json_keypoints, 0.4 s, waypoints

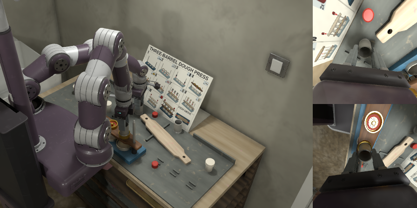R 327 -82 170, 0 0 -100, 92 40 0, 41. L 561 30 69, 0 1 -100, -94 -35 0, 40. Base. Camera -467 -836 1226, 61 45 -65, 62 -78 4
{"right": {"points": [327.1, -82.5, 290.4, 299.0, -94.3, 170.4, 354.5, -69.9, 170.3]}, "left": {"points": [560.7, 29.3, 188.7, 532.4, 19.6, 68.6, 589.0, 40.4, 68.8]}, "base": [0.0, 0.0, 0.000]}

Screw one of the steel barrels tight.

{"right": {"points": [326.1, -82.4, 289.6, 300.2, -71.1, 169.6, 352.1, -92.9, 169.6]}, "left": {"points": [560.8, 29.4, 188.8, 534.4, 20.4, 68.8, 587.1, 39.8, 68.9]}}
